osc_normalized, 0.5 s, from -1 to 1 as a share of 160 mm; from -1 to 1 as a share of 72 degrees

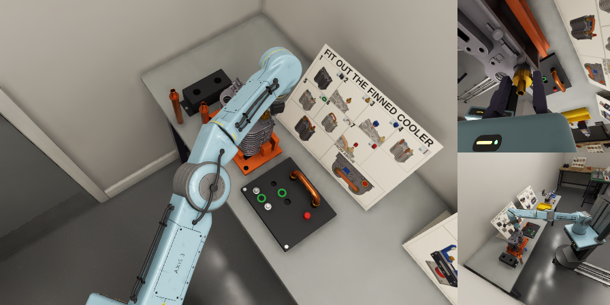R 768 -95 210, 0 0 -100, 50 -87 0, 37. Base. Camera 233 -139 1081, 40 12 -91, 30 -95 0

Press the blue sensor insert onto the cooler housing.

[-0.065, 0.076, 0.217, -0.013, -0.041, 0.119, -0.04, 0.000, 0.000, 0.000]
